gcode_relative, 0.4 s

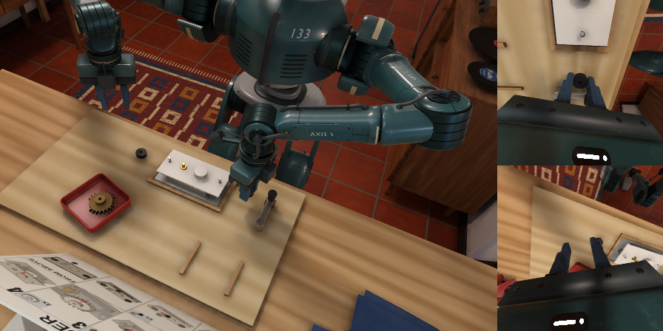R 369 -278 135, 0 0 -100, -53 85 0, 37. L 401 83 61, 0 0 -100, -98 19 0, 25. Base. Camera 875 207 737, -62 -17 -77, -39 91 11

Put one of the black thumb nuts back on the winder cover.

T2 G91 G1 X-0.9 Y-25.8 Z24.0 A0.0 B0.0 C0.0 S0.2
